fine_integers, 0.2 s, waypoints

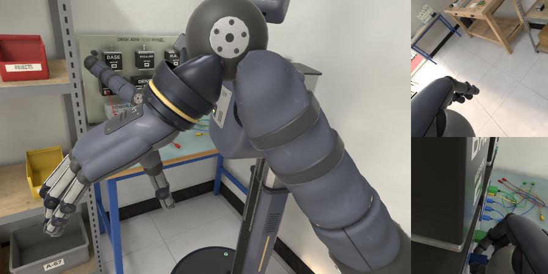R 469 -666 206, 9 -48 -87, -98 -21 2, 2, tips 12 35 123, 15 60 126, 6 45 63, -10 43 56, -22 42 51. L 387 474 440, 0 0 -100, -100 0 0, 96, tips 15 12 123, 21 -106 124, 4 -106 125, -13 -107 122, -28 -104 102. Base. Camera 360 731 666, -24 -86 -46, -97 22 9
46924,-66594,20569,21529,-17262,5458,221,1238,3531,12331,1548,5997,12581,631,4507,6277,-1034,4258,5597,-2203,4155,5073,38743,47405,44045,22196,-22205,57,9600,1501,1198,12309,2111,-10565,12424,395,-10618,12530,-1256,-10691,12154,-2815,-10438,10222,0,0,0

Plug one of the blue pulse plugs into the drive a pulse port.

47128,-67443,20378,21525,-17192,5575,0,2040,7231,10331,2449,1965,10135,594,4501,6329,-1046,4268,5576,-2165,4158,5068,38887,47019,44156,22205,-22215,6,9600,1501,1197,12309,2112,-10565,12424,395,-10618,12530,-1257,-10691,12154,-2815,-10438,10222,4,-5,-2
